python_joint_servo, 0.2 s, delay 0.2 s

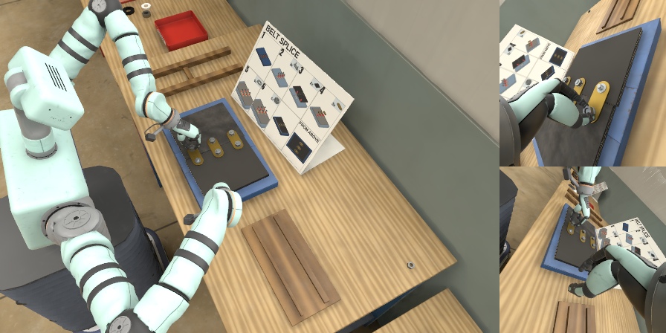R joints 97 106 -72 122 146 -66 -15, 432 -266 999, 0 0 -100, 41 91 0, 17, tips 13 19 105, 13 60 105, 5 36 62. L joints 133 49 -112 128 75 -56 110, 449 14 911, 0 1 -100, -88 47 1, 5, tips 13 -26 104, 13 -51 105, 5 -37 56. Torso joints 160. Base. Camera 290 -717 1887, 25 50 -83, 90 -44 0
right.servo_j([1.692, 1.852, -1.265, 2.132, 2.551, -1.156, -0.254])
right.gripper.move(0.017)
right.move_thumb(0.013, 0.019, 0.105)
right.move_index(0.013, 0.060, 0.105)
right.move_middle(0.005, 0.036, 0.062)
left.servo_j([2.326, 0.862, -1.950, 2.237, 1.309, -0.976, 1.911])
left.gripper.move(0.005)
left.move_thumb(0.013, -0.026, 0.104)
left.move_index(0.013, -0.051, 0.105)
left.move_middle(0.005, -0.037, 0.056)
torso.move(0.160)
base.move(0.000, 0.000, 0.000)

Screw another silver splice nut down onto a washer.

right.servo_j([1.690, 1.850, -1.267, 2.133, 2.547, -1.154, -0.253])
right.move_middle(0.005, 0.037, 0.062)
left.servo_j([2.290, 0.967, -2.021, 2.117, 1.644, -0.426, 0.616])
left.gripper.move(0.000)
left.move_thumb(0.014, -0.037, 0.101)
left.move_index(0.015, -0.041, 0.102)
left.move_middle(0.005, -0.037, 0.054)
torso.move(0.161)
